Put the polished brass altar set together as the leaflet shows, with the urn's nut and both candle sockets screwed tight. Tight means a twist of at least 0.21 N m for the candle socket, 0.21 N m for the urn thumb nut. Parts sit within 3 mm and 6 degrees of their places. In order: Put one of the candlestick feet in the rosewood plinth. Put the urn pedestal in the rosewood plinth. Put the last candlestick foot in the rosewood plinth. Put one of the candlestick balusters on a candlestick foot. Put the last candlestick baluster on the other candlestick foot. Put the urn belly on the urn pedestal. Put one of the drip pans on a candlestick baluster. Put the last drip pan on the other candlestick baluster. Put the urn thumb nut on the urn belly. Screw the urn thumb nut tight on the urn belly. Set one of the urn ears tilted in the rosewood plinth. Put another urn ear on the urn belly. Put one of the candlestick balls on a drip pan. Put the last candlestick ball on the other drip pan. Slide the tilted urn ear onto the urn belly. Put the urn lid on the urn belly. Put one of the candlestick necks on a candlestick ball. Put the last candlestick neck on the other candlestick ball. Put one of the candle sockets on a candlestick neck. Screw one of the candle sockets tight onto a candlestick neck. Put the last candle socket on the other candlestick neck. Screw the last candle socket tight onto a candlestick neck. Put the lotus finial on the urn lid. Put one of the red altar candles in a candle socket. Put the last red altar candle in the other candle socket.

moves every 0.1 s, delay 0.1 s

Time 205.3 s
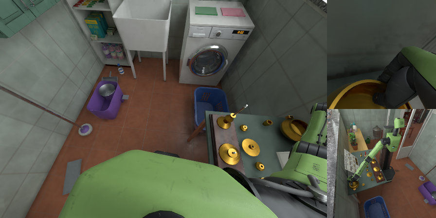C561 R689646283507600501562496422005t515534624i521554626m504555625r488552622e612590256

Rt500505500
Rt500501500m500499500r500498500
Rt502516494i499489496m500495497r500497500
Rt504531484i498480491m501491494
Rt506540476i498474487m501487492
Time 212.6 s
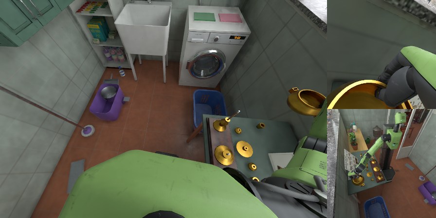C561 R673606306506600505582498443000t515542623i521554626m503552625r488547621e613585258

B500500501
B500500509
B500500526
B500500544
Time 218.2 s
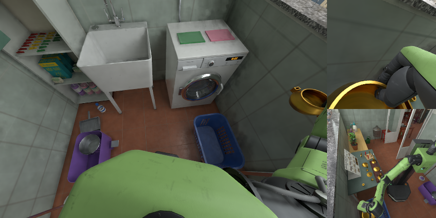C561 R673604305505600505582498442000t515541623i521553625m505552625r487547621e612584262

B499499413
R499496502i497470481r501495498 B499499411
B499499411
B499499411
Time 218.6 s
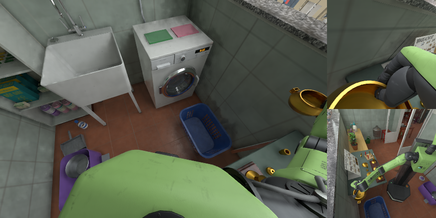C561 R673605305505600504582499442000t515541623i521553625m505552625r487547621e612585262

B499499411
B499499411
B499499412
B499499414
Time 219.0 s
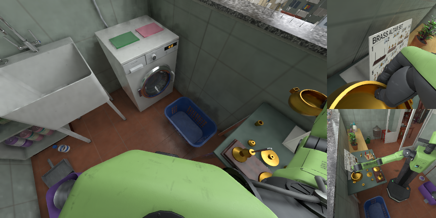C561 R673605305505600504582499442000t515541623i521553625m505552625r487547621e612585262

B499499415
B499499418
B499499420
B499498424
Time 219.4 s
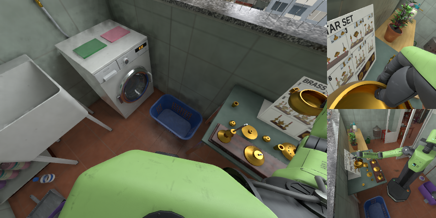C561 R673605305505600505582499442000t515541623i522553625m505552625r487547621e612585262

B498498426
B498498431
R498494502 B499498434
B499498438
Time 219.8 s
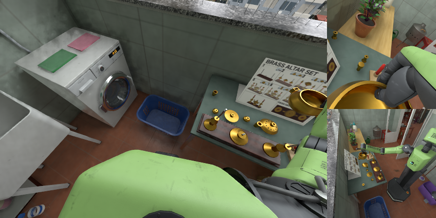C561 R673605305505600505582499442000t515541623i522553625m505552625r487547621e612585261

B498498444
B498498449
B499498453
B499498458
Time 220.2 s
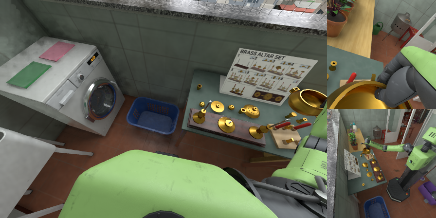C561 R673605305505600505582499442000t515541623i522553625m505552625r487547621e613585261

R499495503502500501500 B499498465
R498495503 B499498471
B499498476
R498495503 B499498482
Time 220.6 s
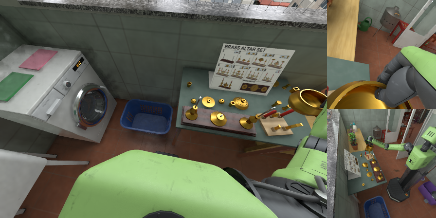C561 R673605305505600505582498442000t515541623i522553625m505552625r487547621e613585259

R498495503 B499498488
hold
hold
hold
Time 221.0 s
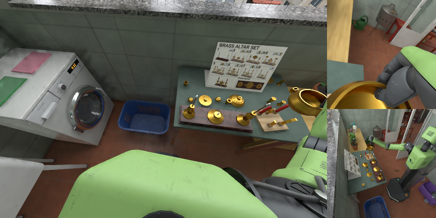C561 R673605306505600505582499442000t515541623i522553625m505552625r487547621e613585259

R495494505501497501500e496496501 B500500500
R491494511501493501500e495497502
R487493519502488501500e494500505
R485493526503485502500t501532483m501482488r502494497e493503509
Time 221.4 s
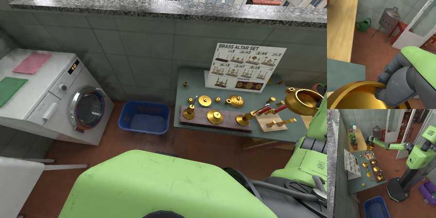C561 R670606308506600504585497448000t515541623i522553625m505552625r487547621e613586258

R482492530503484502500e492502511
R480491532503482503500e490501513
R479490532502481503500e490501515
R478491532501481504500e489501517
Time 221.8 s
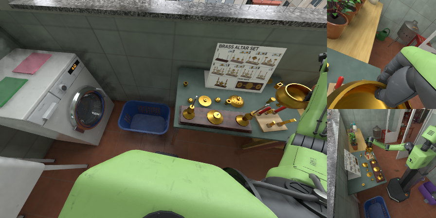C561 R663605319504600506595498470000t515541623i522553625m503551625r487547621e610589261

R475490533501481505500e487500519
R469492534501482505500e485501520
R461492532503484505500
R454494528503486505500e481509517
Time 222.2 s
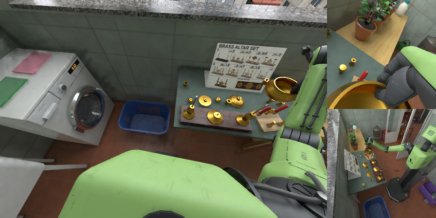C561 R652603331499600506600501495000t515541623i522553625m503551625r487547621e605591268

R449499520503486503500e480513507
R448503512503485501500
R447511503502483500500e480527492
R449514499501482499500
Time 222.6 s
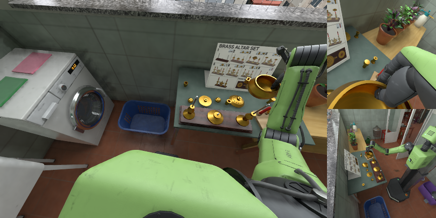C561 R633604337499600508599500516000t515541623i522553625m503551625r487546621e599597270

R451517497501484501500e478523485
R450524496500485504500e477531491
R452528496499487506500
R456527496499488507500e475525489
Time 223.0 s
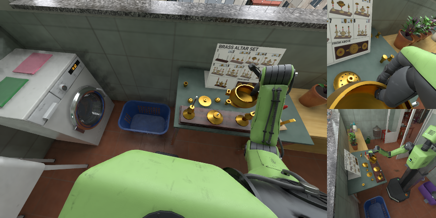C561 R614616335500600508593497538000t515541623i522553625m503551625r487547621e591611262

R460528493499490506500e476526488
R465528491500490506500
R476522494500492505500e483515487
R484519497500495504500e487514493
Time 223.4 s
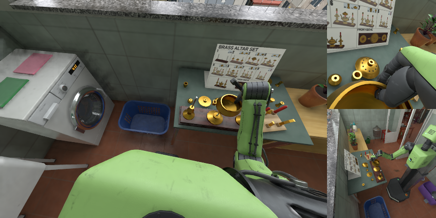C561 R600630331495600507586501550000t515541623i522553625m503551625r487547621e582621253

R490512500e492512501
R494501502
Re496501506
Re497504508
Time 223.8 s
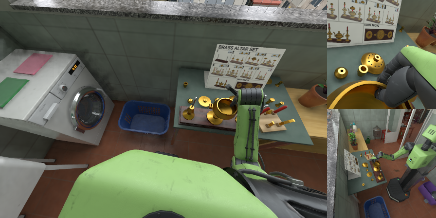C562 R598635330494600507585502553000t515541623i522553625m503551625r487547621e579624248

R496498501499499503500
R496497502498499503500e497501507
R496498502e497503507
R494502502498499503500e496510510
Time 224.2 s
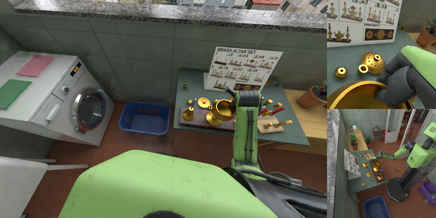C561 R598638330493600506585503553000t515541623i522553625m503551625r487547621e578623247

R493503503497498504500e495510511
R493504504496498504500e493507511
R494503504497498504500e494503509
R494502503i497469481
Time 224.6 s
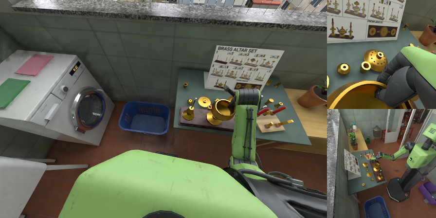C561 R597639330492600502584505554000t515541623i522553625m503551625r487547621e578623249

Re496501504
R495497501499500503500e498503506
Re499510507
hold
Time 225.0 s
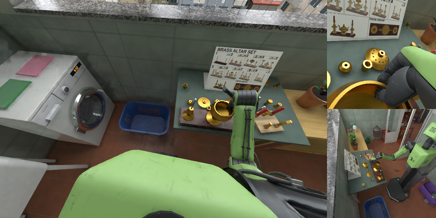C561 R597641330491600501584507555000t515541623i521553625m503551625r487547621e577623249

Re498502505
Re498507505
R496498501
hold
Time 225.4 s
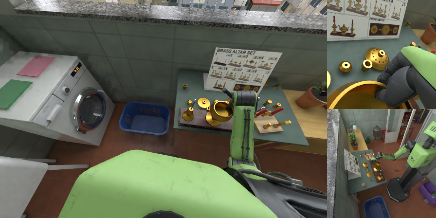C561 R597643330491600501583507555000t515541623i521553625m503551625r487547621e577624249

R496497502
R495497501500499502500
R494497501501499502500e497502498
R495499501501499502500e497507500
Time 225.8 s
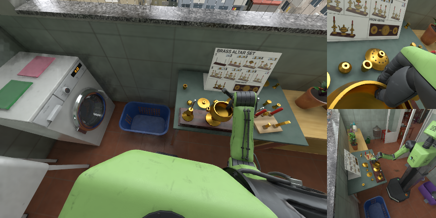C561 R597644330491600502583506555000t515541623i521553625m503551625r487546621e576625248

R495503501e497509502
R496501503e496504502
R495503502499499503500e495504502
R494503502e495504502
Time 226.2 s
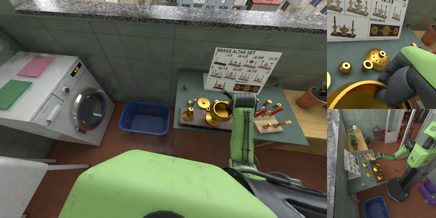C561 R597644330491600503583506556000t515541623i521553625m503551625r487546621e576624247

R495503502499498503500e496504502
Re497502500
hold
Re497502502
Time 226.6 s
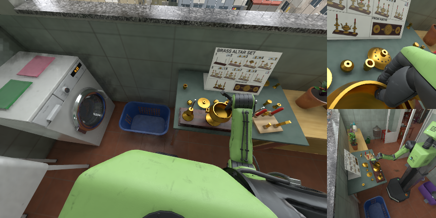C561 R597647330491600503582506557000t515541623i521553625m503551625r487546621e576625246

Re498506503
hold
Re498501501
R497497501
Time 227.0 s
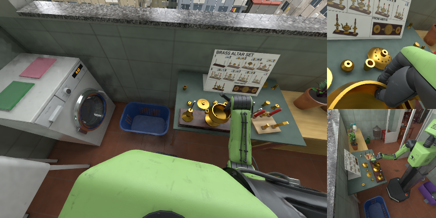C561 R597651330490599502582507557000t515541623i521553625m503551625r487546621e575627245

R496498501500499502500
R496498503e497502501
R495500503499498502500e497505503
R495502502e497508504
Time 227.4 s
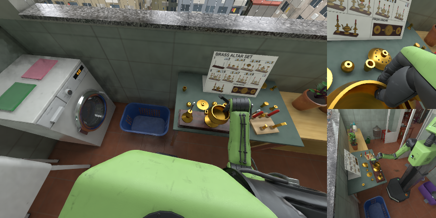C561 R597652331490599503581506558000t515541623i521553625m503551624r487546621e575625244

R496501503e497503502
R496502502e496503501
R496503502500499502500e496503501
R496503502e496503500
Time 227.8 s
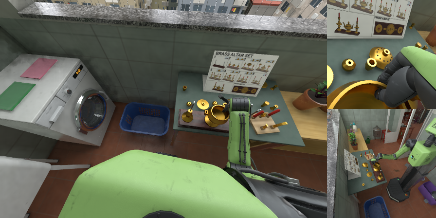C561 R597654331490600503581506559000t515541623i521553625m503551624r487546621e574626244

R496503502499499503500e496503501
R496504501e496503501
R497501501499499502500e498503500
Re498503501
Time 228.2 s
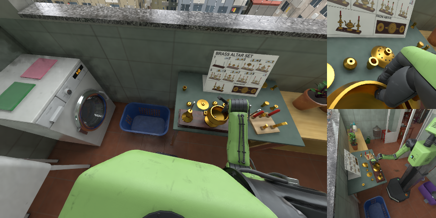C561 R596656331490599503580507559000t515541623i521553625m503551624r487546621e574626243

R496497501
hold
hold
R497497501
R498497500499500502500e499502501
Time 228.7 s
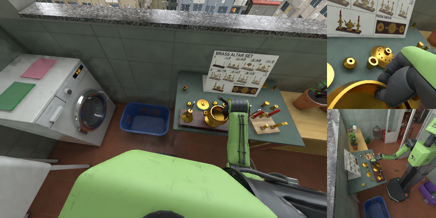C561 R597656331490599503580506559000t515541623i521553625m503551624r487546621e574626243

Re500506502
R497498501e500513504
R497497502e500512504
Re500512504
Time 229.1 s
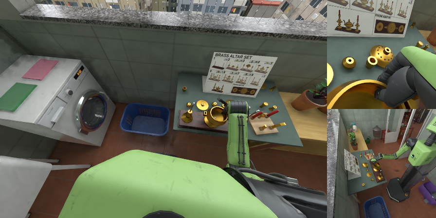C561 R597658330490599503581507559000t515541623i521553625m503551624r488546621e574626242

R497496501500499502500t500533482m502483488r501496498
Re498501501
R498500502500499501500t499526488i498476487m502487492r501497499
Rt499509497i499491497m500495498r500499500
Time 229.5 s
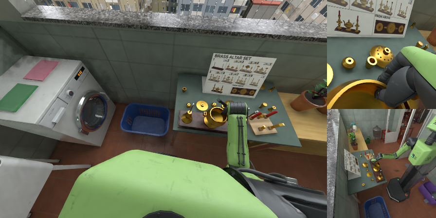C561 R597660330490599503580506559000t515541623i521553625m504551624r488546621e574627241

R497500502t500499500i500501500m500501500r500501500
Rt500498500i500502500m500502500r500503500
Rt500498500i500503500m500504500r499505500
Rt499498500i500504500m500504500r500505500
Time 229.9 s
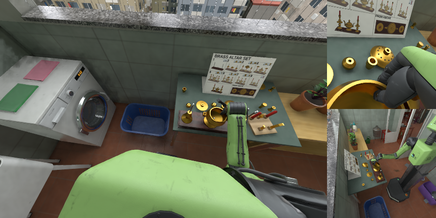C561 R597661331490599503580506560001t516537624i521555626m503552625r488547621e573627242

Rt499488500i500514499m500515500r499522502
Rt499476500i500520500m501517500r499524501
R499501500500500500500t500480500i500518500m501516500r500519500
Rt500489500m501512500r501510499
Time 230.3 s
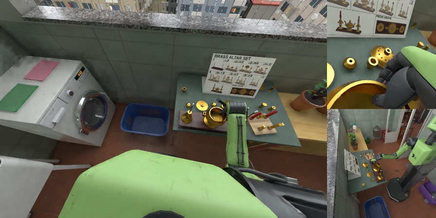C561 R597661331489599503580507560024t515526624i521567625m503565625r486565623e573627242

Rt500499500r501507499
hold
hold
hold
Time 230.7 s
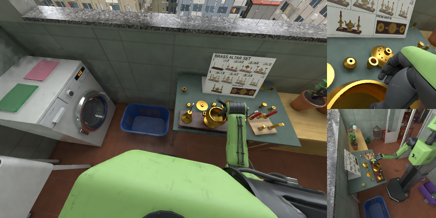C561 R597661331489599503580507560046t515516624i521577626m504576625r487577621e573627242

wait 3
Rt500505500i500496500m500497500r500496500
Rt500506500i500495500m500496500r500495500
Ri500495500
Rt500504500i500494500m500496500r500495500
Rt500503500i500495500m500496500r500495500
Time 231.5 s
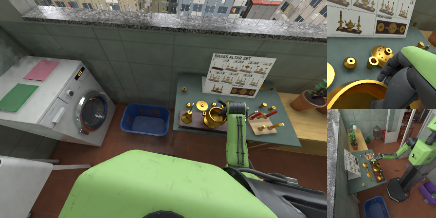C561 R597661331489599503580507560036t515522624i521573626m504573625r487574621e573627242

Rt500503500i500494500m500496500r500495500
Rt500503500i500494500m500496501r500495500
Rt500504500i500494500m500496501r500495500
Ri500494500m500496500r500495500
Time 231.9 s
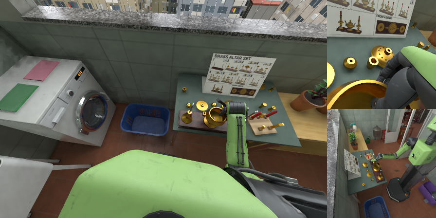C561 R597661331489599503580507560027t515525624i521566626m504569625r487568621e573627242

Rt500504500i500494500m500494500r500495500
Rt500504500i500494500m500494500r500495500
Rt500504500i500494500m500495500r500495500
Rt500504500i500494500m500494500r500495500
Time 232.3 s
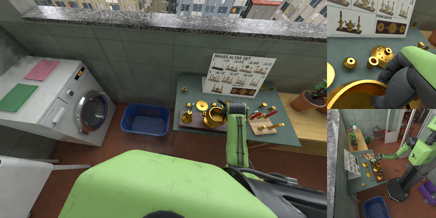C561 R597661331489599503580507560016t515529624i521559626m504563626r487562621e573627242

Rt500504500i500494500m500494500r500495500
Rt500504500i500498499m500495500r500495500
Rt500504500m500494500r500495500
Rt500505500m500495500r500495500
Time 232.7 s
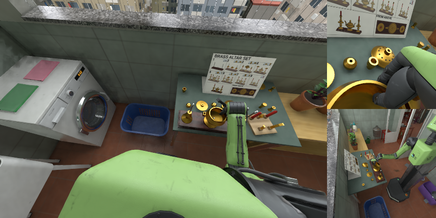C561 R597661331489599503580507560006t515534624i521555627m504556626r487556622e573627242

Rt500505500
Rt500505500m500499499
Rt500502499i500497499m500497498r500496500
Rt500506497i500495498m500496497
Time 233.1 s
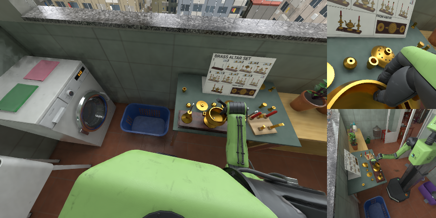C561 R597661331489599503580507560002t515538625i521556626m504553626r487551622e573627242

Rt501510496i499492497m500494497
R499499500
hold
hold
